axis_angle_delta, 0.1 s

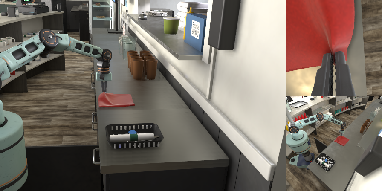R 752 2 19, -8 -9 -99, -72 70 0, 4. Camera -526 -1164 642, 77 53 -34, 58 -81 4

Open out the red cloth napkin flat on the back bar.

position: 0.1 0.2 -0.7; rotation: -0.75 0.43 -0.51 0.1; gripper: 0.5
